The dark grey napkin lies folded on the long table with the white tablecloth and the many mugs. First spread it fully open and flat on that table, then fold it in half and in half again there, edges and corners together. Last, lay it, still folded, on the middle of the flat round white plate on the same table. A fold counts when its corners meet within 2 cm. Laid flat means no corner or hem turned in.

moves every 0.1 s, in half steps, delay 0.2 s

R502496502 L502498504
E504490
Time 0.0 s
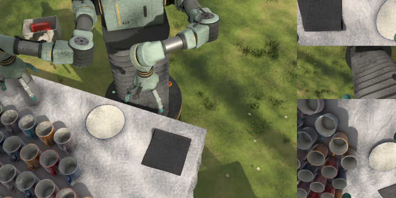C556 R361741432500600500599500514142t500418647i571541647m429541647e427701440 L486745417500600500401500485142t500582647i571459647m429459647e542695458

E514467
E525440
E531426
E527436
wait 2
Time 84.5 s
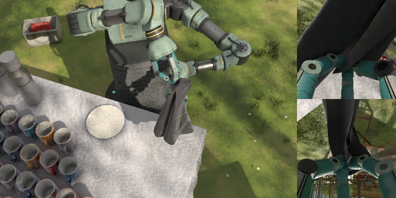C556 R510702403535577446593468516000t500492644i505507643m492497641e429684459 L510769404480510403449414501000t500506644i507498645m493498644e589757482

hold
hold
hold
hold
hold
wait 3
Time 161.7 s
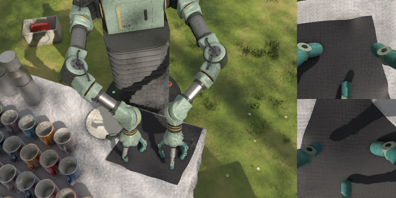C556 R463815391493599484537517591079t500452647i541524647m459524647e415725437 L509813378493586449492448415079t500548647i541476647m459476647e556737460

R500504502i500501500 Li501498500
hold
Rm499501500
R499504496i500502500 L499504496i501497501
R496504485 L499504484
R496502475 L497504471
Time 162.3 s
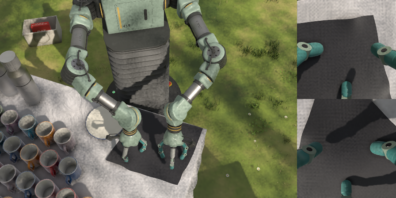C556 R463815391494598484537517591079t500452647i542523646m459523647e416726437 L509814379493586449492448415079t500548647i541477646m459476647e556738460

R494502466i499500501m498500500 L496504465
R494504462i498497501 L495504461i502497501
R493504460m499500500 L495504461
R495504461i496493501 L495504461
R495504461i496492501m501500500 L495504461
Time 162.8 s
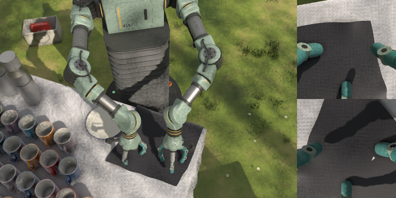C556 R463815386493599485537517591084t500452647i544530646m458524646e418728437 L509814373494586449492449415079t500548647i541476646m458476647e551739458

R493504460i495491501 L497504461
R493504460i495491501 L495504461i502498501
R493504468i495491501 L497506469i502498501
R495504481i495492500m500499500 L497506481
hold
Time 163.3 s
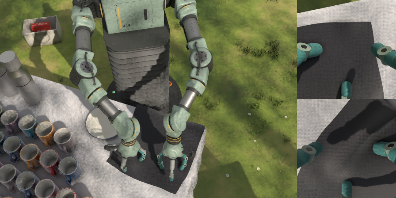C556 R462815379493599485537516591081t500452647i543526647m458525646e424731438 L508813365494586449492449415080t500548647i541476646m458476647e541742456

hold
Rm500498501 Li503498502
Ri498498500m499498501
R498500498t500504500i494497500m503496501
R498488500t500505500i494499500m504496500 L500506502
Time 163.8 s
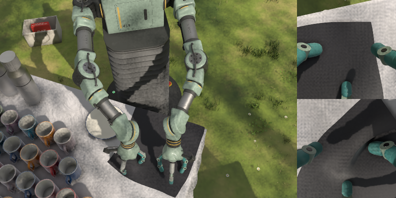C556 R462816376494599485537517592078t500452647i540521647m459525646e425733438 L508813362494586449492449415080t500548647i541476646m458476647e537743455

R498472500t500505500
R498456502t500505500i496500500m504497500
R496450501498500498500t500505500m504497500
R480460501497498491500t500504500m504498500 Li502497501
R460472497493498483500t500507498i490495497m509495498
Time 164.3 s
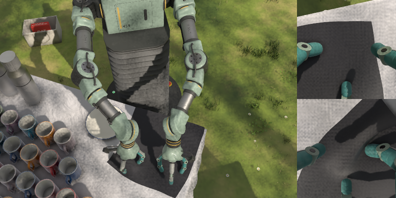C556 R462813376494599484537517591067t500458647i534519647m463521647e424730437 L508813362494586449492449415080t500548647i542476647m458476647e537743455

R444482496492498476500t500501500i500500499m502499500 Li502497500
R438486497490498474500i502501500
R436488497490498474500
R440488498490498474500i502501501
R458502499493498481500 Li502497501
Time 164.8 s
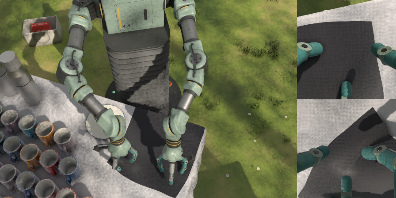C556 R455807375505598480537517591057t500463647i531518646m468518646e408726437 L508813362494586449492448415080t500548647i542476647m458476647e537743455

R478516500
R494528501
R500532502
R502534502 Li501496501
R502532500
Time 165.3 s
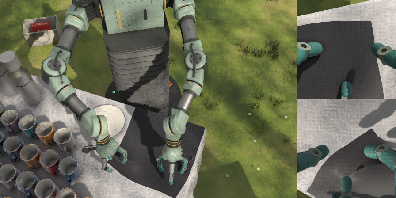C556 R447808374517596476538516591060t500462647i533519647m467519647e395728440 L508813362494586449492448415080t500548647i542476646m459476647e537743455

R499522492
R499512484
R498502473
R499502469
R499502467
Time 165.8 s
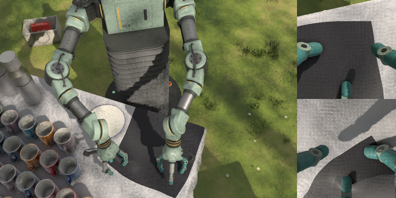C556 R447814373517596476539516591059t500462647i532520646m467519647e396732439 L508813362494586449492448415080t500548647i542476647m458476647e537743455

R499502469i502498501
R499502469
R497502469
R497502473 L498504500495502503500
R498502477i503498501 L497504493493502503500i501495501
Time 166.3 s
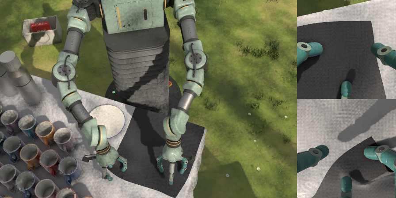C556 R446814366517596476538516591059t500462647i532520646m467519647e403735438 L508813362494586449492448415080t500548647i542476647m458476647e537743455

R497502479i503497501 L496504489489502504500i501496501
R497502481 L494504487489500504500
Ri503497500
R499502494 Li501498501
hold
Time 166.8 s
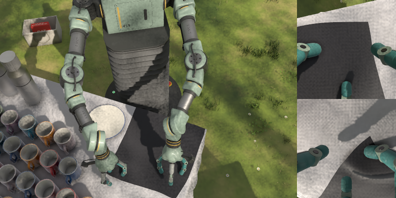C556 R446814361517596476538516591059t500462647i532519647m467519647e411738438 L507813360493583445492445417081t500548647i542474647m458476647e537744456

Li501499501
Ri503499501
hold
R495500505 Li500499501
R488502508
R482502511
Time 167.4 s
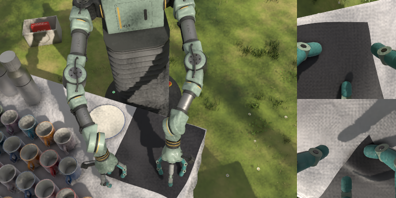C556 R446814360517596476539516591059t500462647i533518646m467519647e412739438 L507813359493582444492443418080t500548647i542476647m458476647e536744456

R478500512i504500501
R480494511 L499498504
R485480507i505502502 L501488504
R493468507i505502502 L501476504i500497501
R497458506i504502501 L501466504498500502500
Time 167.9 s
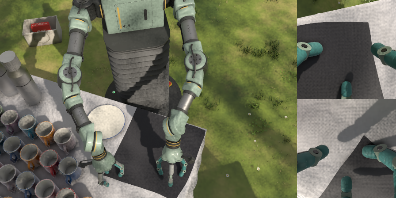C556 R443814361517596476539516591058t500462647i532517646m467519647e407737438 L507813359493582444493443418080t500548647i542476647m458476647e537744456

R501454506i499501499 L501458506i499500499
R501452506i497500499 L501458506i499502499
R505458519503496505500t500497500i499501499m498501500 L510462510503506496500t500495500i497504499m504503500
R509470542508488512500 L523472518508518489500i496504500
R517482566513480518500t500498500 L536478524513528484500t500495500i496503500m504503500
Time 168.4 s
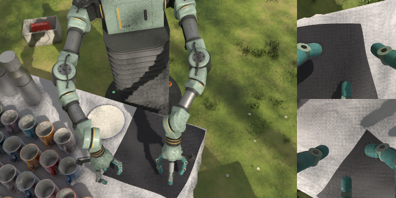C556 R442806361517596476538516591060t500462647i534519647m467519647e404732438 L507807359493582443493442419080t500548647i541475647m458476647e540740455

R521488581519476521500 L544484530516534480500t500496500i496503500m504502500
R522488585520476524500m499501500 L547484532516536478500t500496499i495503499m506503499
R522490585520474524500 L545484532516536476500t500487498i484509496m517509496
R522490585520474524500 L547484532516536476500t500496499i495503499m506503499
R522490585520474524500 L545486532516536476500t500502501i503498501m497498501
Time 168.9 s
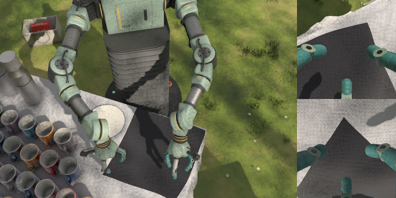C556 R445803374507599487524511597064t500460647i535520647m465520647e402725438 L514804364492587452470452418064t500540646i535480646m466480646e545735456

R520490585520474524500e539468497 L545484532516536476500
R522490583520474524500 L545486532518536477500t500504501
R522490585520474524500 L545486532518536477500
R522490585520476524500 L545486532518536477500
R520490585518476523500 L545486532516536476500
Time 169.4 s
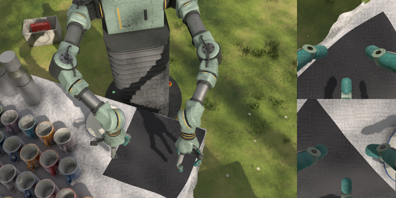C556 R449802391491600500504500600065t500460647i535520647m465520647e407717438 L524801370497593464443469424063t500540647i535480647m466480647e549730456

R520492583518474523500 L545484532516536476500
R516492570517478521500 L538486527514530480500m499500500
R511494544
L510494512
hold
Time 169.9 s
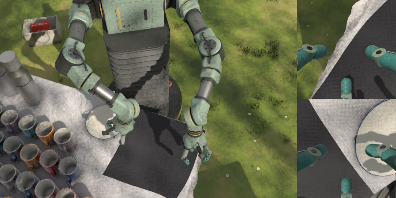C556 R453801407475596510488487598065t500460647i535520647m465520647e415712438 L533799376504597474423487438064t500540647i535480647m465480647e551726457

hold
hold
R499498504
hold
L499498504
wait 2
R500518502 L498518502
R502538500 L498540498
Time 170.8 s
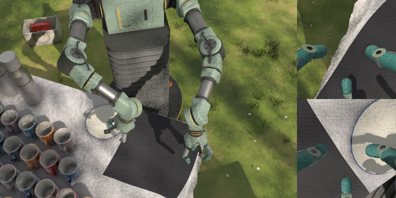C556 R453801409473596511488485598065t500460647i535520647m465520647e417712438 L534799376505597475422488439064t500540647i535480647m465480647e551725457

R502556498502500502500 L499558494
R503558496 L499562494
R502550500 L499552496
R500538502 L498540500
R499530504 L497530504
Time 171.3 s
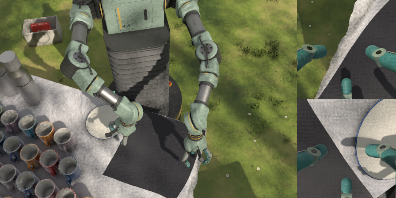C556 R453808408472595512488484598065t500460647i535520647m465520647e419718437 L533807375505597476422489439064t500540647i535480647m465480647e547731456

R499526504 L499524506
R499520504 L499518506
L501510506
R500504500 L504506513505500497500
R501504496 L506506521509500495500
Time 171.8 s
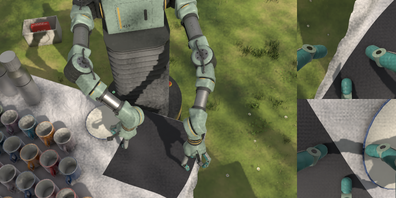C556 R454815408472595512488485598064t500460647i535520647m465521647e420723437 L533814374505597476422488439064t500540647i535480647m465480646e544737456

R501504494 L509506528511500494500m498498501
R501504492t500498500m499498500 L513506533513500494500m497496501
R503504494t500496501 L514504535513500494500m495494502
R503502492t500495501m499496501 L514506535513498494500m494493502
R503502492500500502500t500494501 L512506535513498494500m493492502
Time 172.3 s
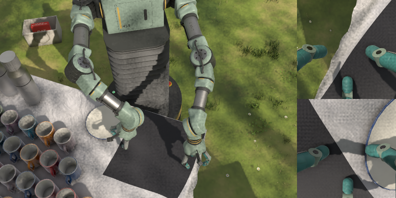C556 R454815407472595512488485598063t500463646i535520647m466523646e421723437 L534815377507598481421494439061t500540647i535480647m469484645e543737456

R501502492m498496501 L512506535513498494500m492492502
R501504492t500494501m497496500 L512506535515500494500m491492502
R501504492m497495500 L513506533515500494500m490492502
L510506526m490492502
Rt500494501m496496500 Lm491493502
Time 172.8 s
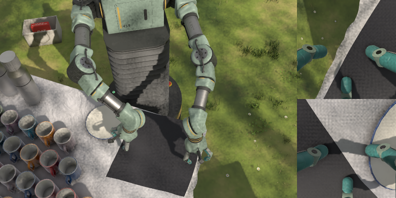C556 R454815405472595512488484598063t500461646i535520647m467522647e423724437 L537816383511599490422502438062t500540647i535480647m468482646e544736456

Lm491494502
hold
Rm496497501
Rt500493502
hold
